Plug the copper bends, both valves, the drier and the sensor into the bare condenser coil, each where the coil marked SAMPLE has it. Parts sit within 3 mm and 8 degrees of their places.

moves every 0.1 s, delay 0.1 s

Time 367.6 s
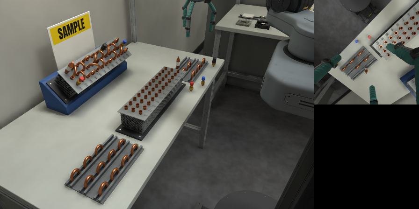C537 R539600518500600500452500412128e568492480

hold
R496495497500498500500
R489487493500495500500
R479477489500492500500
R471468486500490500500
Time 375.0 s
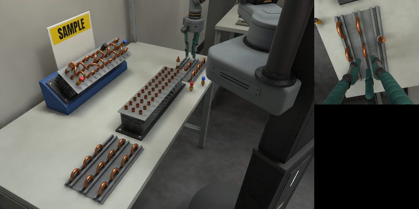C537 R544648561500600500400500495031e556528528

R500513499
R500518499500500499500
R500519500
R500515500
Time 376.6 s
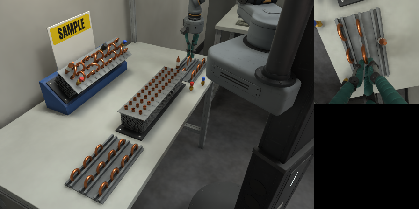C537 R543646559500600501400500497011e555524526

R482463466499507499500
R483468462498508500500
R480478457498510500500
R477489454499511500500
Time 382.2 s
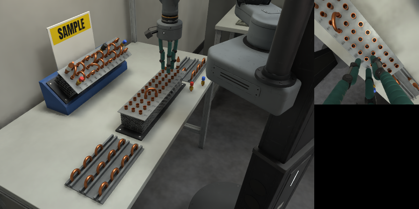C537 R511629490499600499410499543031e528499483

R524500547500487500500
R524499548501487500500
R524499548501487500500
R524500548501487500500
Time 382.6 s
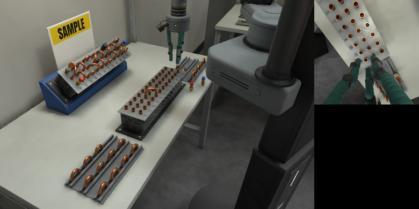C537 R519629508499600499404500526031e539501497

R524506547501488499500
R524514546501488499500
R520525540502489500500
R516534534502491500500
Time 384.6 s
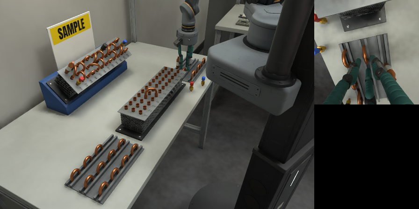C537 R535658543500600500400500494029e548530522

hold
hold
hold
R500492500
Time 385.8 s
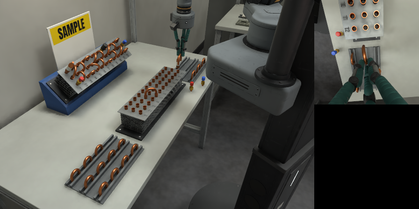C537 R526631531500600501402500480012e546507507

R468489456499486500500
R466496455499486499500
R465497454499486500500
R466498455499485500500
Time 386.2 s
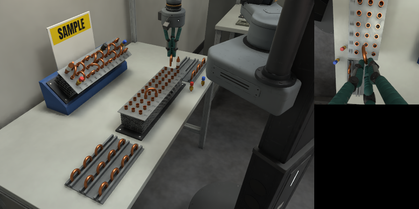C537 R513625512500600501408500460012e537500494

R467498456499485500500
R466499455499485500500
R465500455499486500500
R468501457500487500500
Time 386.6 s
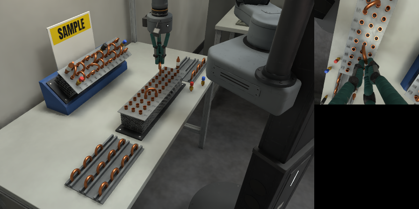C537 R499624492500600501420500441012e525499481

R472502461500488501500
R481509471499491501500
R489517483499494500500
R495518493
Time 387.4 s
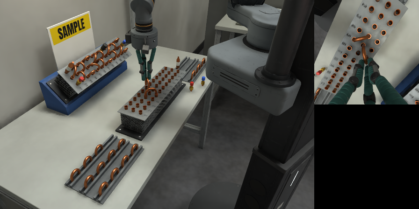C537 R486632473500600500433500426012e512505469

hold
R500501500
R501502500499499500500
R501504499498499500500
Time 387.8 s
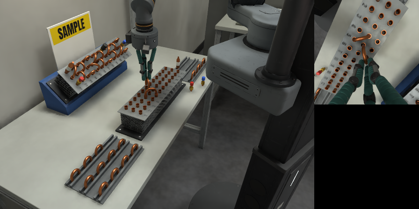C537 R486632473500600500433500426012e512505469

R500505499
R500506500499500500500
R500505500
R500505500
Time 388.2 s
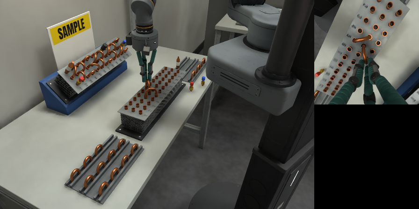C537 R487634473500600498433499425012e511507470

R500505500
R500505500
R500503500
hold
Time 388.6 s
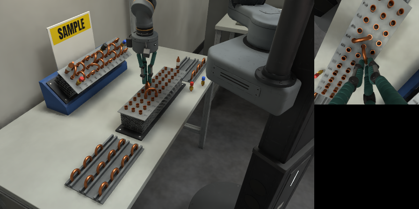C537 R487636473500600498433499425012e510508471

hold
R500501501500500500514
R500501500500500500507
R500500500
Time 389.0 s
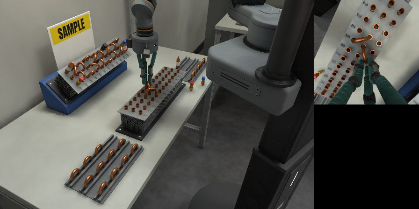C537 R487636473500600498433499425013e510509471

hold
R500498500
R500491501
R501483502
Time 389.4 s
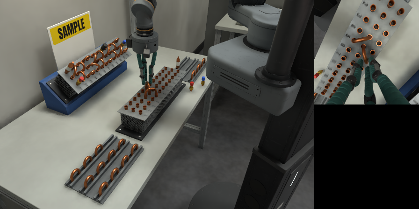C537 R487636473500600498433499425019e510508471

R507478506500502500500
R514477512500505499500
R525485523500509499500
R534495533500513499503
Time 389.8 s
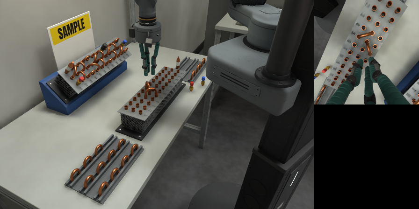C537 R489627476500600498431499428019e516501472

R539500538500514500500
R539501539501514500500
R539500538501515499500e530500525
R539500538500515499500
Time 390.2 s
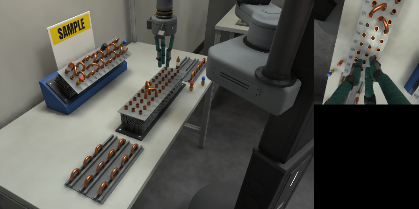C537 R507626494500600499416499445022e528499483

R539500540501514500500
R539501541501514500500
R540500541501515499500
R540499540501515499500
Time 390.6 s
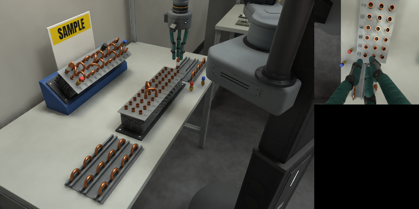C537 R523626512500600499406499465022e542499495

R540505538501514500500
R539515535501513500500
R533529532501512499500
R526539528501511499500
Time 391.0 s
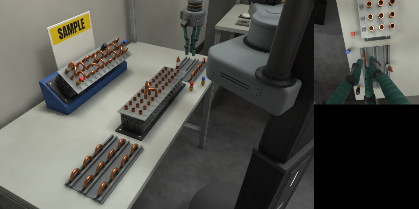C537 R538629527499600499401499483022e554502506

R518539520501507500500
R511533512501504500500
R505524505
R501515501
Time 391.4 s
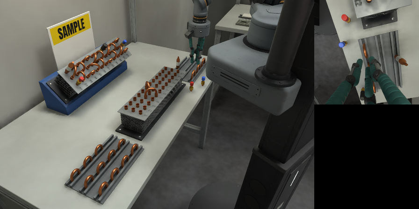C537 R547645536500600499400500495022e557516518

R499507501
hold
hold
hold
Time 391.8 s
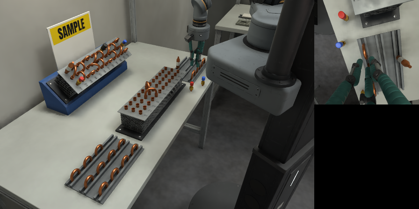C537 R547649537500600500400500495022e557520520

R501505500
R502510501
R502514502
R502516501501499500500
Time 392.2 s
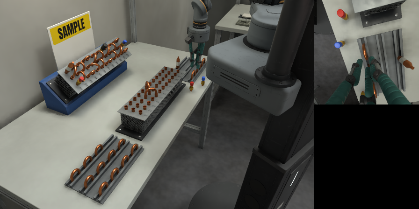C537 R548652537500600500400500495022e557522520

R500513501
R499508500
R500504500
R500502500500500500478
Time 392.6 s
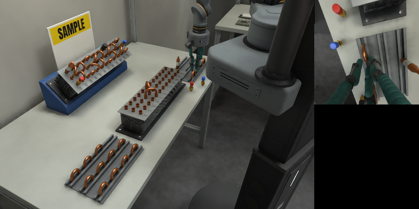C537 R548657537500600500400500495022e556526522

R500501500
R499501500
hold
hold
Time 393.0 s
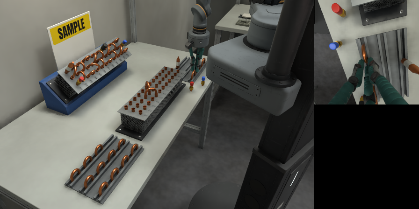C537 R548658537500600500400500495012e556527522

hold
hold
hold
R501493500
R501483499
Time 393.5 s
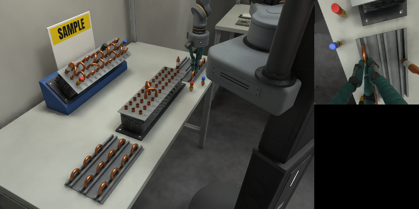C537 R548658537500600500400500495012e555527522

R495469495500497500500
R488458490499494500500
R481456485499491500500
R475459481499489500500
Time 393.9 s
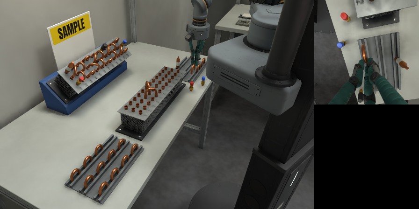C537 R546645535500600501400500490011e556516517

R470463476499488499500e487470469
R467468473499486499500
R463480470499485500500
R458490468499484500500
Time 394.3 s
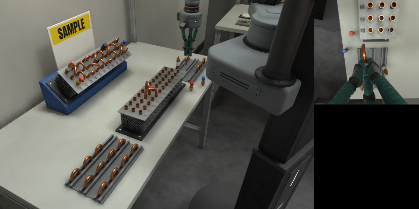C537 R534629526500600501404500472011e551502504

R457497467499483500500
R458499467499483500500
R459500468499483500500
R460501470500484500500
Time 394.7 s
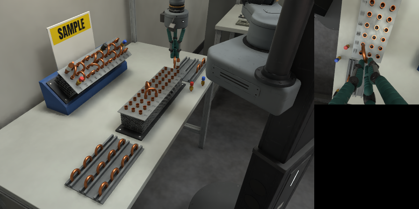C537 R516626511500600500414500449011e538500494

R463501473500485501500
R468501477500485501500
R479506483499489500500
R488511489499494500500
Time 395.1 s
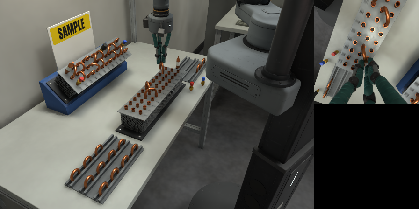C537 R500626498500600501429500430011e527501485

R496512495500497501500
R499509498
hold
R500501500
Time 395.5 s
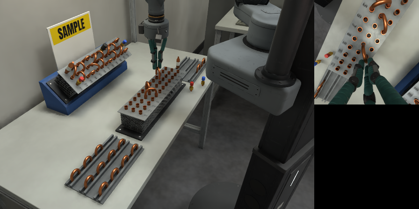C537 R497631495500600500433500425011e522504484

hold
hold
hold
R501502500499500499500
R501505500499500498500
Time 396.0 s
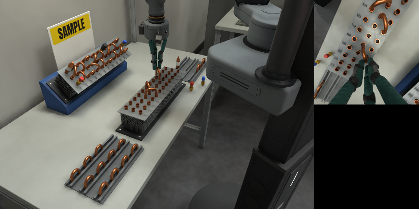C537 R497631495500600500433500426011e522505484

R500506501
R500506500
R500506500
R500506499
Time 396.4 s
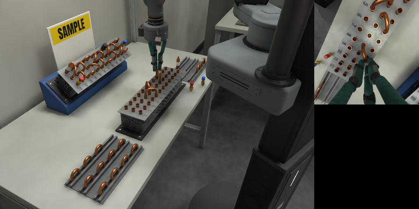C537 R497633495502600499433501426011e520507485

R501506500
R501505500
R501503500
hold
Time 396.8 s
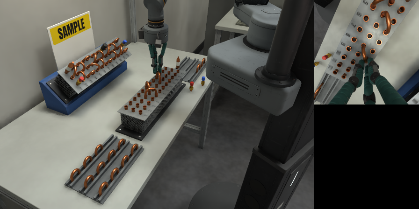C537 R497636495501600499433500426011e519509486

hold
R500501500500500500514
R500501500500500500507
hold
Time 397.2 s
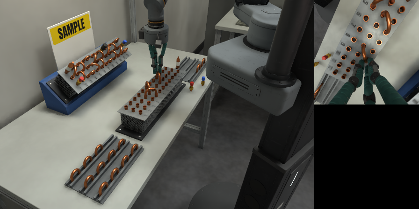C537 R497636495501600499433500426012e519509486

hold
R500495499
R500487499
R502483501500501500500
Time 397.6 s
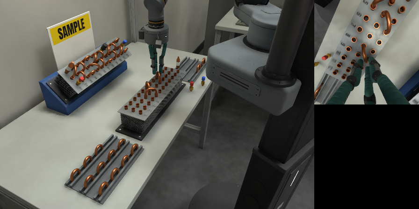C537 R498636495501600499433500426019e520508486

R506484506500502499500
R514489515500505499500
R524495527500508500500
R532499535500510500512
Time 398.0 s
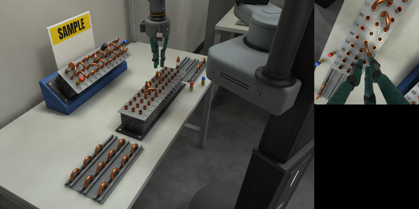C537 R500629498502600500430501428019e524503486

R534500538500511500500
R534500539500512500500
R534500539501512500500
R536500539501512500500
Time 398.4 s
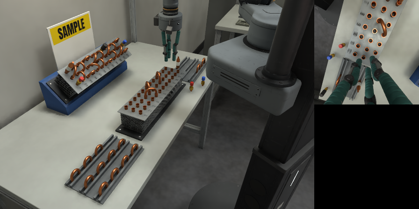C537 R514629514501600499420500441030e536503497

R537500540501512500500
R537500540501511500500
R537500539500511500500
R535500539500512500500
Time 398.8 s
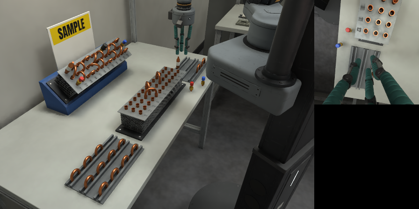C537 R530629532501600500410500456031e548505508

R534500539501512500500
R533500538501512500500
R536499538501512500500
R536502538501511500500
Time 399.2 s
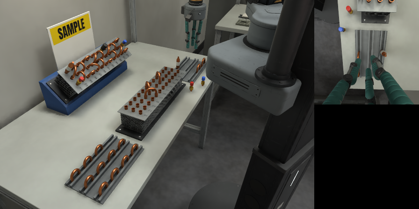C537 R544629550500600499404500473031e560509517

R535509537501511500500
R531520534501510499500
R528530529501508499500
R520534520501506500500
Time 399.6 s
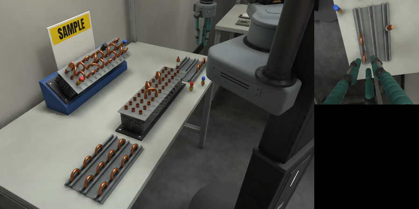C537 R559633566500600499401500489031e570518526

R512533512
R505525506502501500500
R502516502
R500508500
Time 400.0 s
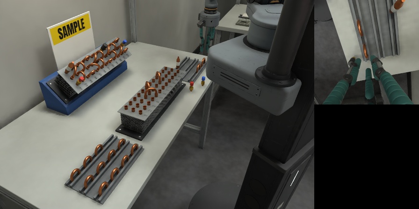C537 R565645572500600499400500495031e573531531

R500503500
hold
hold
R500506501
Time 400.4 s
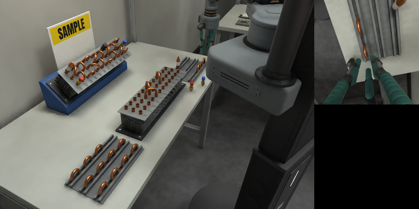C537 R566648572500600500400500495031e573533531

R501513502
R501518501
R501519501
R500514501
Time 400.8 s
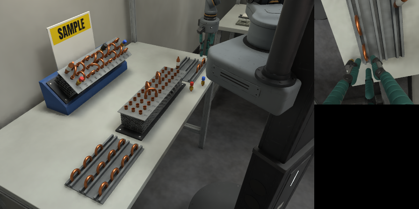C537 R566654573500600500400500495031e573537532

R499509501500500500469
R499505501
R500502500
hold
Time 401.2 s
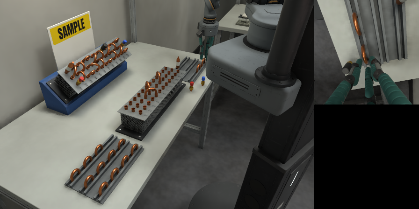C537 R566658573500600500400500495020e573542533

hold
hold
R501491500
R500480498e504484496
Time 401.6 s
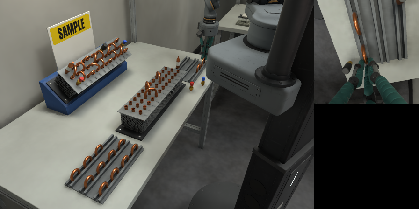C537 R566658573500600500400500495012e573541533

R495466492500498500500
R490456484500495500500
R483454476500493500500
R477458469499491500500
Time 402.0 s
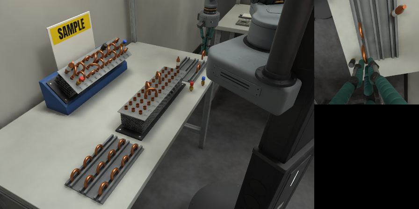C537 R564645570500600501400500492011e573528529

R471464467498489499500
R466471466498487499500
R463484462498486500500
R462495459499486500500
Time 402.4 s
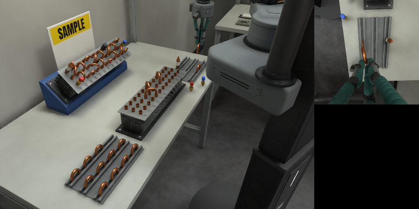C537 R550627554500600501404500473011e566510519

R463500458499486500500
R463501457499485500500
R463500456499485500500
R464499455499485500500
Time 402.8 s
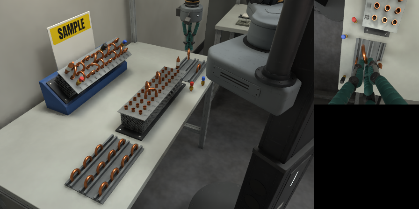C537 R537627537500600501411501455011e554504510

R465499455499485500500
R466499456499486500500
R467499459499487500500
R469500465499488501500
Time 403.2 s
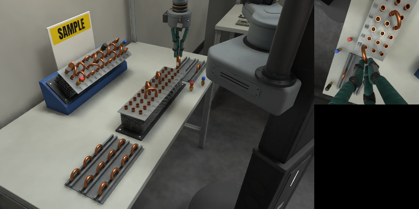C537 R520627515500600501424501435011e542501498

R478505476499491501500e485505487
R487509486499494500500
R495511494
R498510499
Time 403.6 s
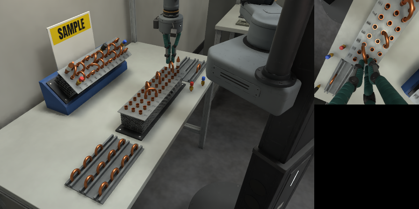C537 R512629505500600500433500426011e533502492

hold
hold
hold
hold
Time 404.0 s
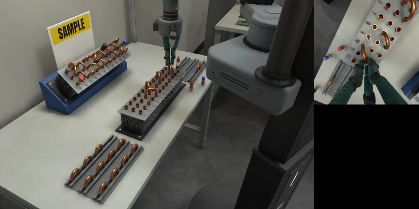C537 R512631505500600500433500426011e532504492

R500501500
R501503500500500501500
R501505501499500501500
R502505501499500501500
R501505501499500501500
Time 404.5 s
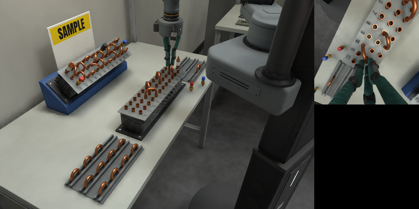C537 R512632505499600500433499426011e532505493

R500505500
R499505500
R500505500
R500505500
